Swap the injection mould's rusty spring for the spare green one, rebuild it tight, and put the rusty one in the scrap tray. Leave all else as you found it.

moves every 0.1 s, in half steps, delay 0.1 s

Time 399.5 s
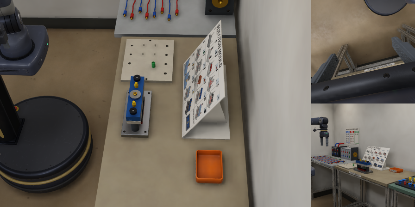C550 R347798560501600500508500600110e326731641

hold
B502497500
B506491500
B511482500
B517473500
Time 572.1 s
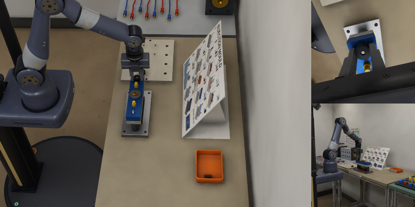C550 R468849578500600500598500479027e402739571

R499500501499614499500
R499500501499598499500
R499500501499556499500
hold
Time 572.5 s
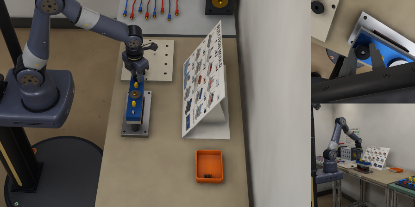C550 R468849578500600500558501418027e402739571

hold
R499500499500500500500
hold
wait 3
R499500501500500500510
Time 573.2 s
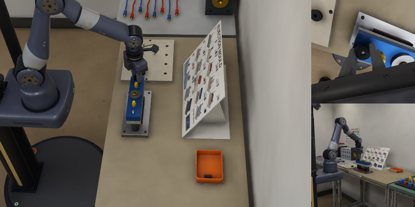C550 R468849578500600501556501417027e402739571

R500500500500500500507
R499498499
R499498499
R499498499499478499500
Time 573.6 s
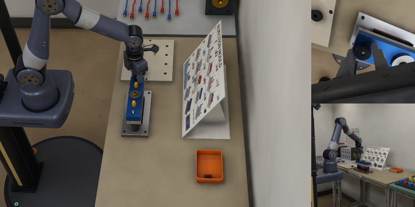C550 R468849578500600500556501417034e402739571

R499500501500436500500
R499500501500406500500
R500500500500396500500
R499498499500396500500
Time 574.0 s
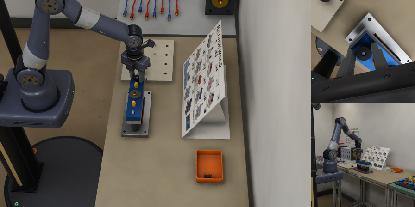C550 R468849578500600500589500455034e402739572

R499498499500396500500
R499500499501396501500
R499500499501396501500
R499498499500396500500
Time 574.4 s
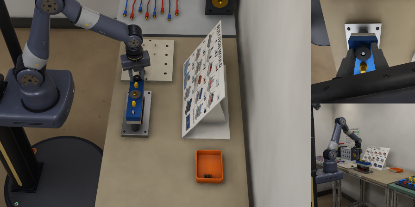C550 R468849578500600500595500531034e402739572

R499498499500398500500
R499500499500398500500
R499500499500396500500
R499498499500396500500
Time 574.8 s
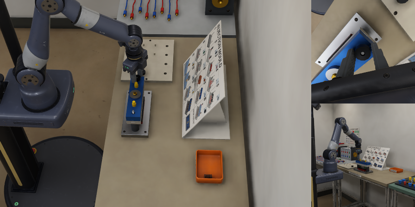C550 R468849578500600500546500589034e402739572

R500498500500396500500
R500500500500398500500
R499500499499396501500
R499500499499396501500
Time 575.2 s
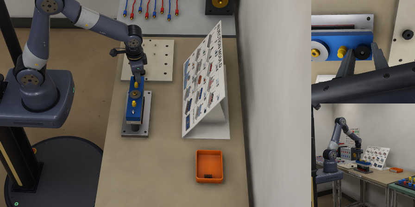C550 R468849578501600500469500595034e402739572

R499498499501396501500
R497498500501396501500
R497498500500396500500
R499500499500420500500
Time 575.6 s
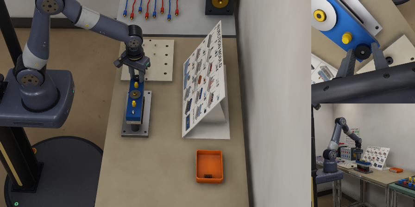C550 R468849578500600501411500545034e402739572

R499500499500464500500
R499500499500492500500
hold
R499498499500500500481
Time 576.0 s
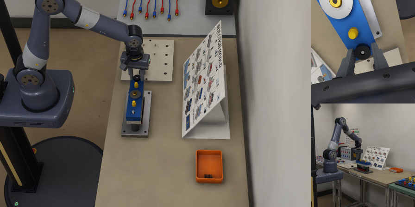C550 R468849578500600500402500520034e402739572

hold
hold
hold
R499500499500526500500
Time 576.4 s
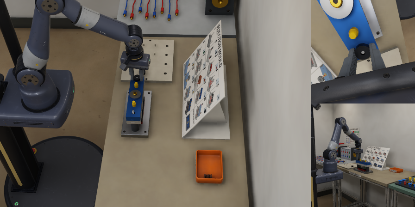C550 R468849578500600500402500520027e402739572

R499500499500570500500
R499500499500600500500
R497500500499608499500
R497500500499610499500
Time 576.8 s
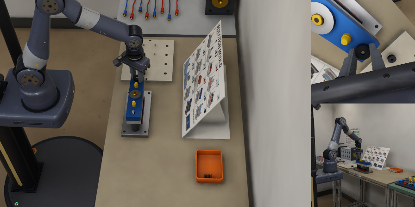C550 R468849578500600500435500576027e402739572

R497500500499610499500
R497500500499612499500
R497500500499612499500
R497500500499612499500
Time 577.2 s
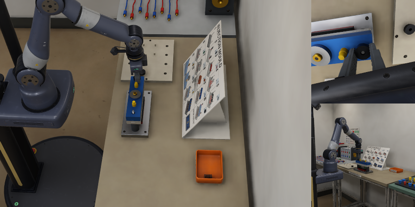C550 R468849578500600501512499599027e402739571

R496500501499612499500
R497500503499608499500
R497500503500610500500
R497500503500610500500
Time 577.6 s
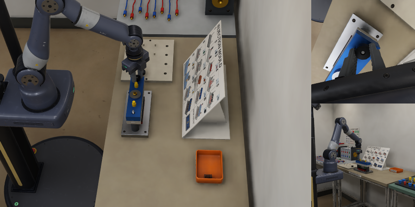C550 R468849578500600500575500566027e402739572

R497500503500612500500
R498500504500612500500
R498500504499610499500
R498500504499602499500
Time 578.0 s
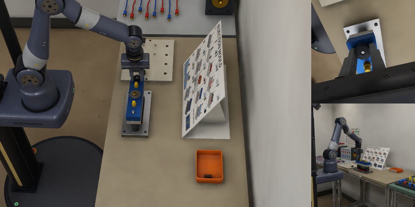C550 R468849578500600500599500488027e402739571

R500500503501590499500
R500500503501576499500
R500500503500560497500
R500500503500546497500
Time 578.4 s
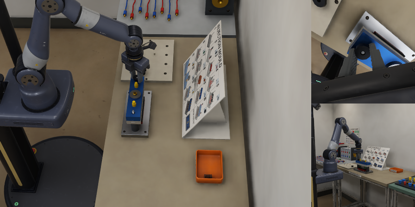C550 R468850578500600500570500429027e402739572

R500500503501536499500
R500500503501526499500
hold
hold
